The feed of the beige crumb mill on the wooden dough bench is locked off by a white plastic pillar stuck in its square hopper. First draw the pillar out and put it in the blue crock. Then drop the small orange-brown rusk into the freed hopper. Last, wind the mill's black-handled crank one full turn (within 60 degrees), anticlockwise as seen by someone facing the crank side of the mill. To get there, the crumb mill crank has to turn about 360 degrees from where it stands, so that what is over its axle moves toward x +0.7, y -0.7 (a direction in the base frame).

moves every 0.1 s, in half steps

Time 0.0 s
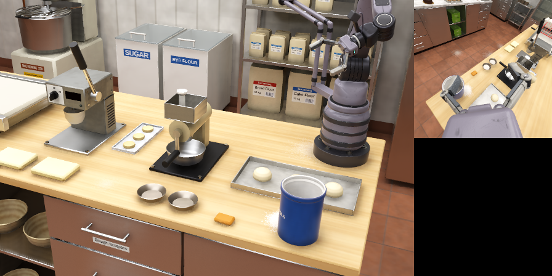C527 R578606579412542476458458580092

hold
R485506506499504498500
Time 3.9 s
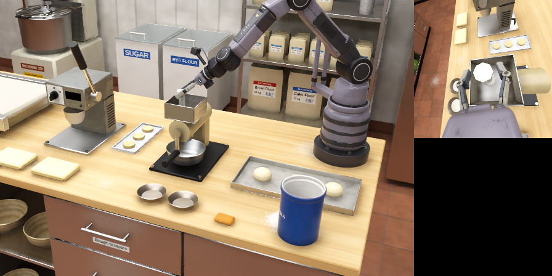C527 R482654640425564520526500597053

R500500500500500500460
R500500500500500500460
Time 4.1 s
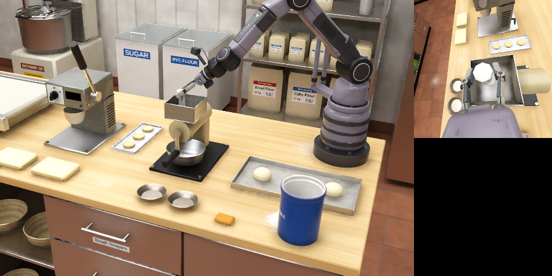C527 R482654640425564520526500597036

R500500500500500500463
hold
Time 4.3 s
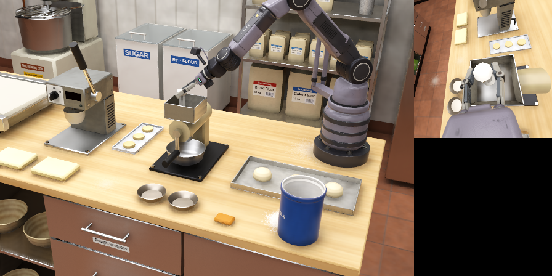C527 R482654640425564520526500597036

hold
hold
hold
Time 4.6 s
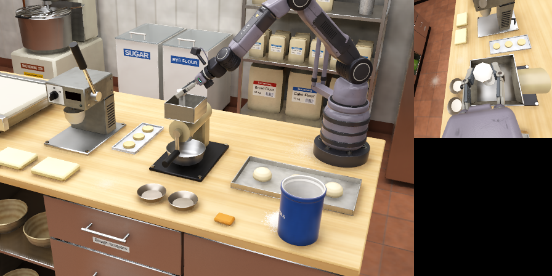C527 R482654640425564520526500597036

R502474499
R503446501
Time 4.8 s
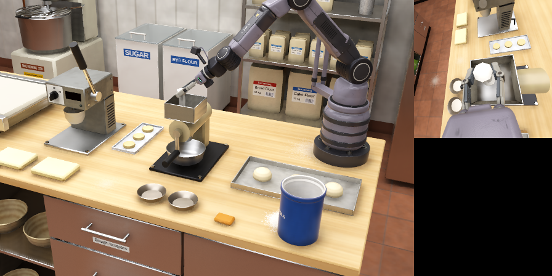C527 R482652640425564520526500597036

R504422498
R508410492500498500500
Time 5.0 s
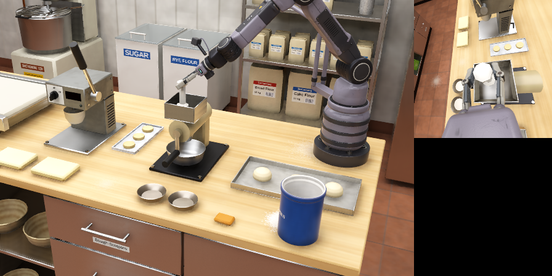C527 R483643640425564520526500597036

R524422464501490497500
R539450433502482495500
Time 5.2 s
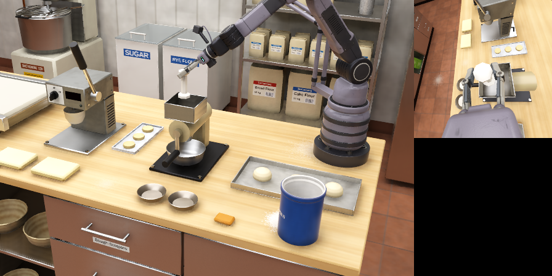C527 R484636638425564518524500597036

R547480415500476496500
R551500411500474496500
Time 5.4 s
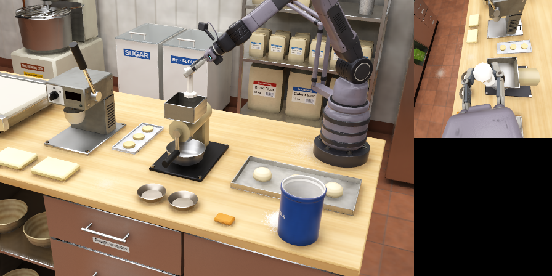C527 R490632627425565511514499599036

R556512411501474497500
R557520413501476497500
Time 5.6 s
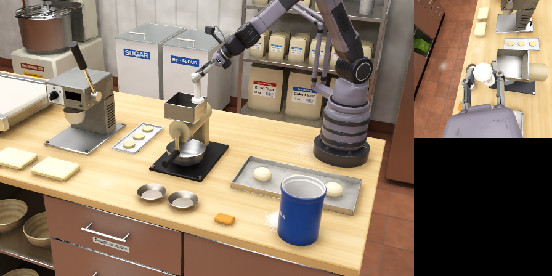C527 R496633617425566504504498600036

R557524413500476496500
R557524415500474496500
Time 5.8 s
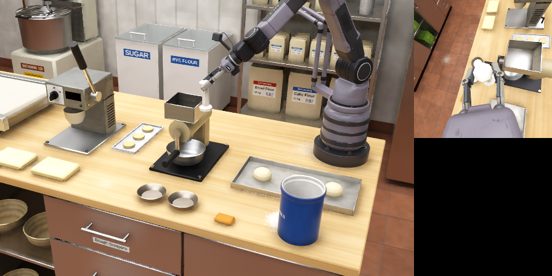C527 R503635607426567497495498600036

R561524418500474496500
R563524419500476496500
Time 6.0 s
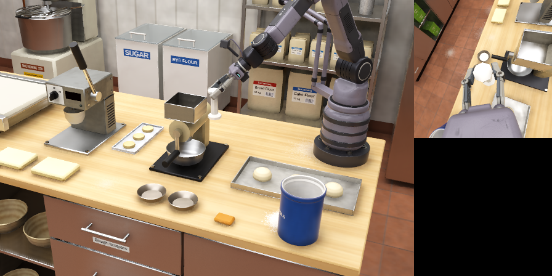C527 R509638598428568490484498599036

R564522421500476496500
R566524420499474494500
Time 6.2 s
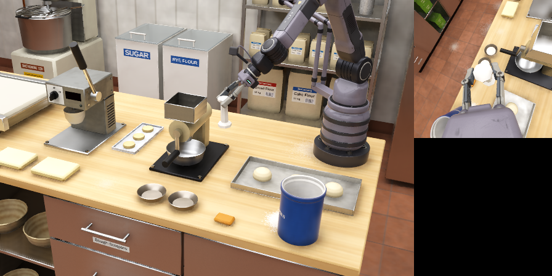C527 R517641589430570484476498597036

R567524422502474490500
R568526424504476490500
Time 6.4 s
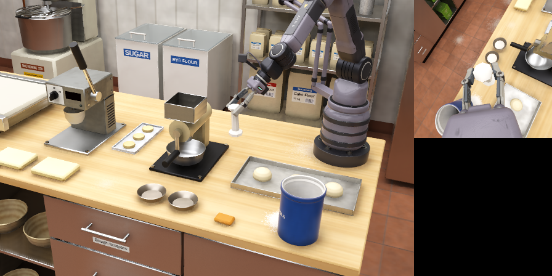C527 R522643582433571479468499595036

R568524425506476489500
R572524428508476488500
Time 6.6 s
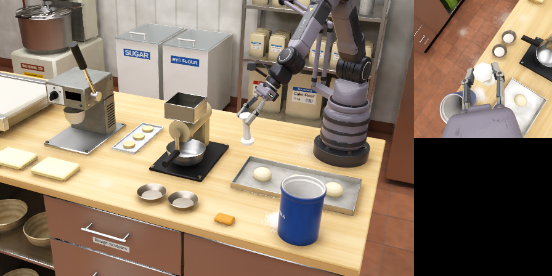C527 R530646574438574474460498591036

R574524429509476485500
R575524431511476485500
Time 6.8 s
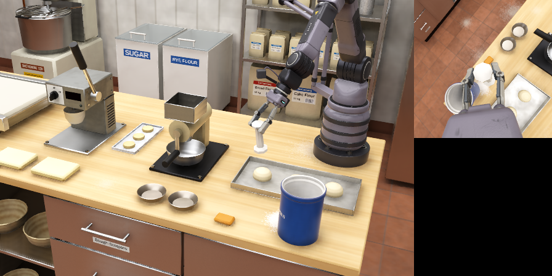C527 R540649564446579471449497586036

R576522433512476482500
R577522435516476480500
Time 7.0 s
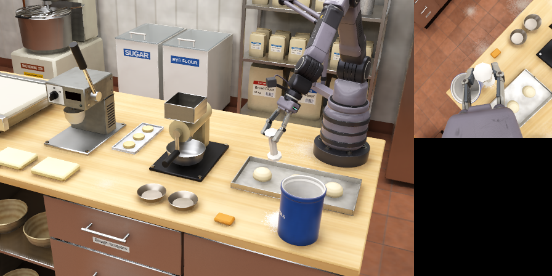C527 R549651556454584470441497581036

R575522440517476478500
R572522445514476477500
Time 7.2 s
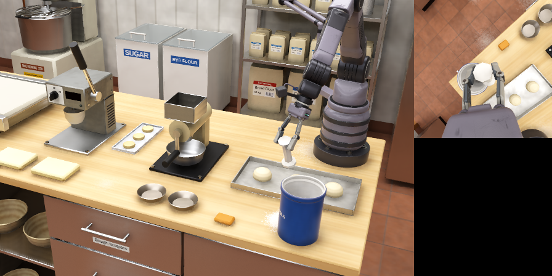C527 R557654549464589473434496575036

R563518454511478480500
R548514464509484485500
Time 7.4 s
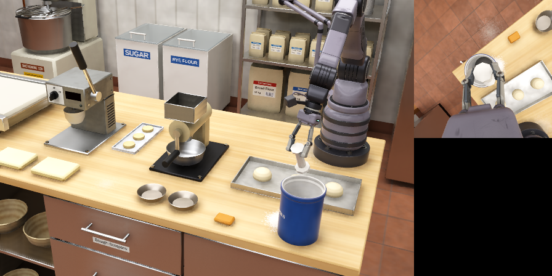C527 R564656544474593474428499569036

R528508479505490491500
R511504491
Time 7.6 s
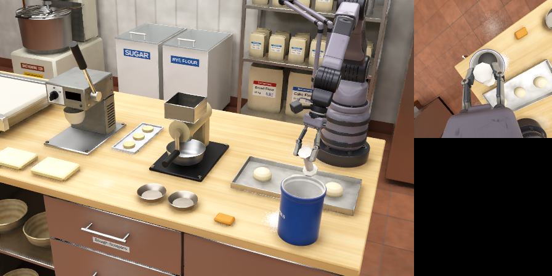C527 R567657541477594475425500566036

hold
R500500500
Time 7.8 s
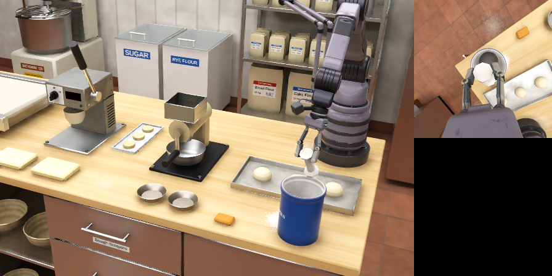C527 R568657541478594475424500566036

R498498501502500499500
hold
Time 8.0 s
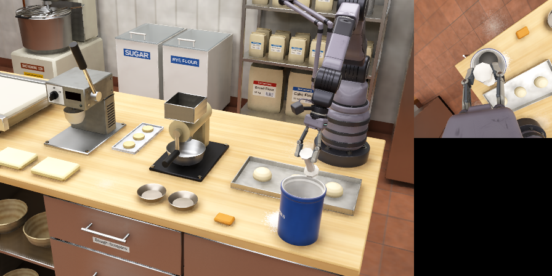C527 R568657541479595475424500565036

R500500500
R500504500
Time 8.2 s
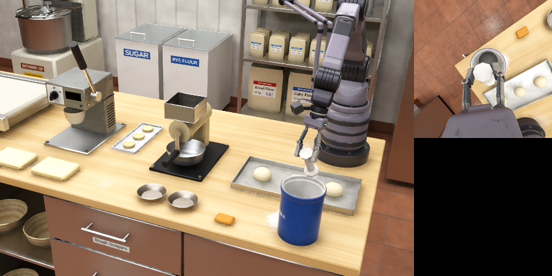C527 R568657541479595476424500565036

R494526501
R489550500
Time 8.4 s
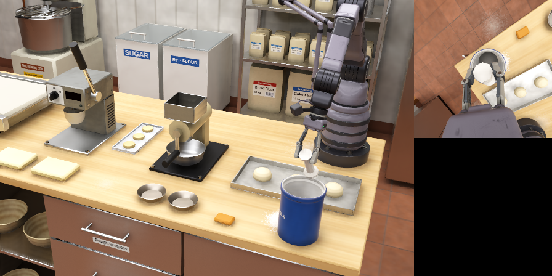C527 R567659541479595476424500565036

R494576501
R498594501
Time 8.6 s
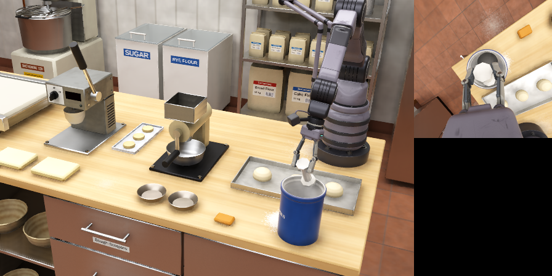C527 R567668541479595476424500566036

R499602503
R501602502
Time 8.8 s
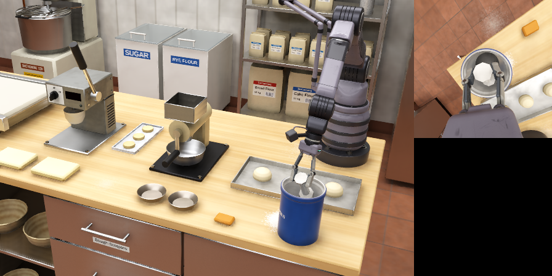C527 R566679541479595476424500565036

R500594500
R500582500
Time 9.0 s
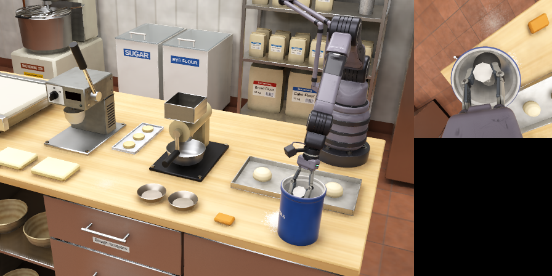C527 R567690541479595476424500565036

R500562500
R500544500498500501515
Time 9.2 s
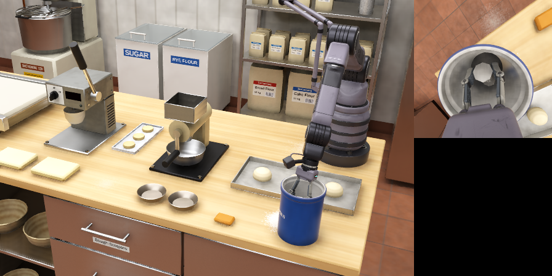C527 R566697541479595476424500565036

R500522500498500501511
hold
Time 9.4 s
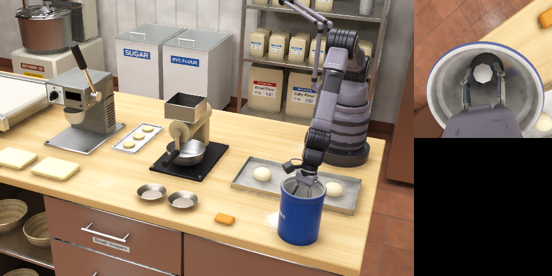C527 R566700541478594475424500565042

R500500500
hold
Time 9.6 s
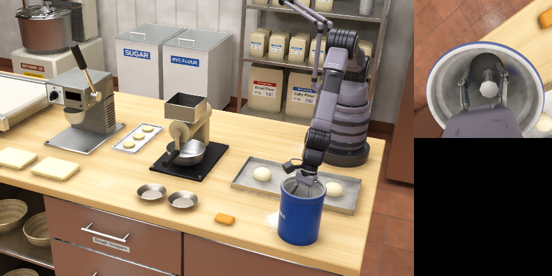C527 R566700541478594475424500565047

hold
hold
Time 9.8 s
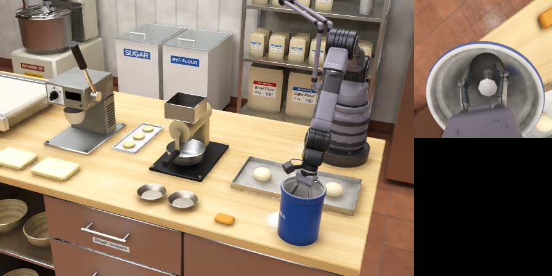C527 R566700541478594475424500565047

hold
hold
